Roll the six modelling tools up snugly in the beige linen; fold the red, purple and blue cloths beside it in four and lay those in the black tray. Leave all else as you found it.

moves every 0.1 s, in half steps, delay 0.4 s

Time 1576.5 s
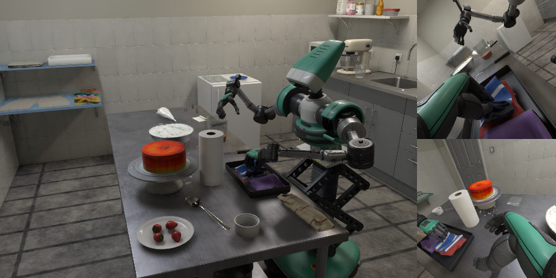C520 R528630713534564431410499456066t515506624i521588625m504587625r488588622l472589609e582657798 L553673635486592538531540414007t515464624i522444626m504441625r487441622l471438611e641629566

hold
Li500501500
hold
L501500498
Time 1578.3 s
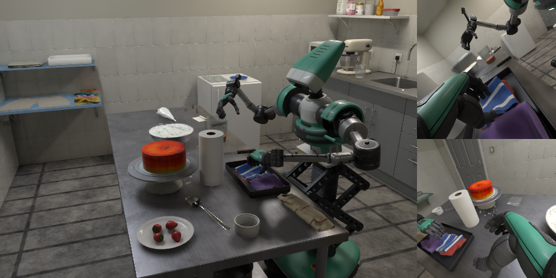C520 R528630713534564431410499456066t515506624i521588625m504587625r488588622l472589609e582657798 L556670628485588544529547416032t515477624i521430625m504430625r487429622l472428609e647629565

L509462474492494497500
L510454472491492497500
L512450472487490494500
L511444474484488492500
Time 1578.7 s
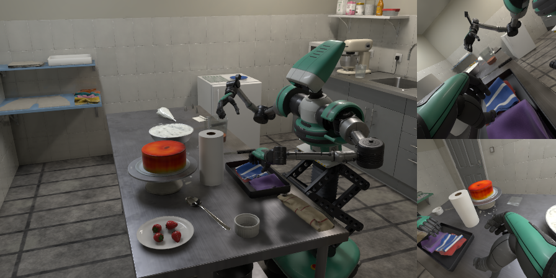C520 R528630713534564431410499456066t515506624i521588625m504587625r488588622l472589609e582657798 L557665622485589544530546416032t515477624i521430625m504430625r487429622l472428609e650627565

L511444474484486492500
L508448477486488493500
L507456481487490494500
L505468487491492497500
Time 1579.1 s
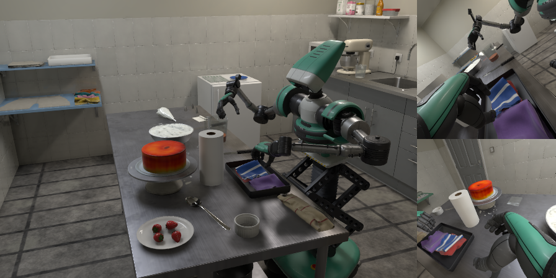C520 R528630713534564431410499456066t515506624i521588625m504587625r488588622l472589609e582657798 L559655616486592535537538415032t515477624i521430625m504430625r487429622l472428609e654624565

L505480491494496498500
L503490497496498499500
hold
hold
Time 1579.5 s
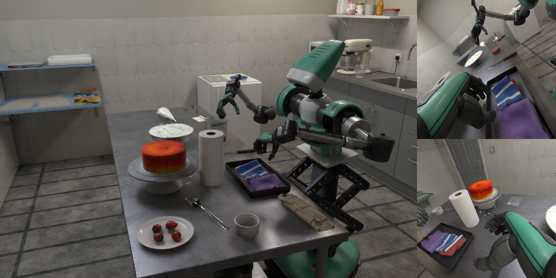C520 R528630713534564431410499456066t515506624i521588625m504587625r488588622l472589609e582657798 L561645611487596524545528415032t515477624i521430625m504430625r487429622l472428609e656621565

hold
hold
L497502508500502500500
L497504516498502499500
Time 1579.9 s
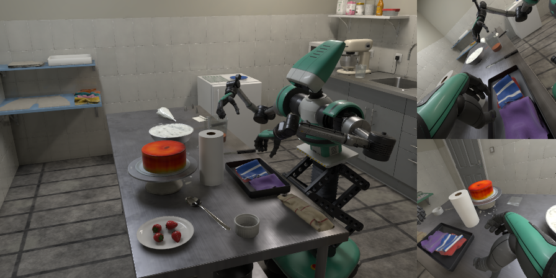C520 R528630713534564431410499456066t515506624i521588625m504587625r488588622l472589609e582657798 L561643610488597522547525415032t515477624i521430625m504430625r487429622l472428609e656621565

L495508528494504498500e484492499
L492512540492506497500
L489516556491508497500
L488520566491508495500
L487520568489508494500
